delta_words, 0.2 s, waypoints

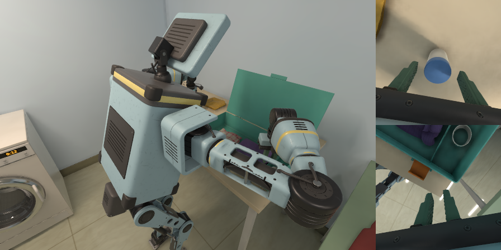R 322 547 563, 0 100 4, 99 1 -13, 20. L 10 653 1336, 0 100 0, -54 0 -84, 76. Base. Camera 1547, -1 55 84, 100 2 0

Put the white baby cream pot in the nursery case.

R right 0 L down 28 tipaway 0 B500500500
